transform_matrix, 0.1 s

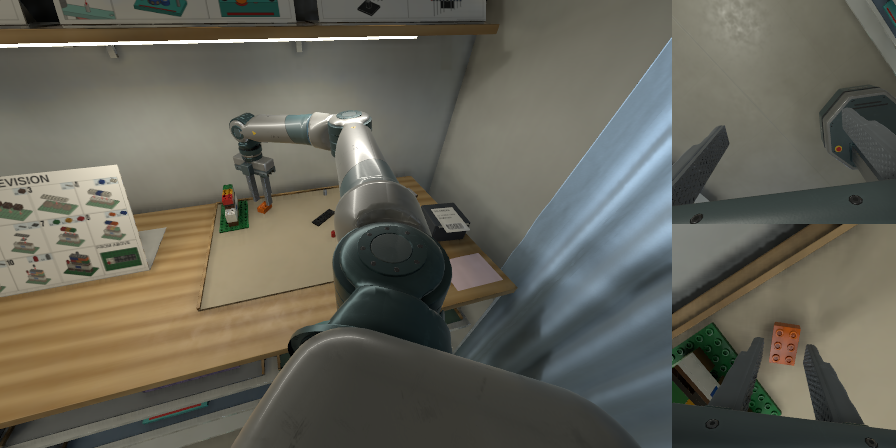R 553 -695 54, 0 0 -100, -99 11 0, 46. L 495 489 425, 0 0 -100, 0 -100 0, 128. Base. Head -72 41. Camera 80 -81 578, 22 -72 -66, -95 -30 0
right matrix: -0.114 -0.993 0.000 0.553 -0.993 0.114 -0.001 -0.695 0.001 -0.001 -1.000 0.054; gripper: 0.046
left matrix: 1.000 0.000 -0.002 0.495 0.000 -1.000 -0.001 0.489 -0.002 0.001 -1.000 0.425; gripper: 0.128
base: 0.000 0.000 0.000
head: -1.264 0.721

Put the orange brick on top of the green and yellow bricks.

right matrix: -0.117 -0.993 0.001 0.553 -0.993 0.117 -0.002 -0.695 0.002 -0.001 -1.000 0.049
left matrix: 1.000 0.000 -0.003 0.495 0.000 -1.000 -0.001 0.489 -0.003 0.001 -1.000 0.425
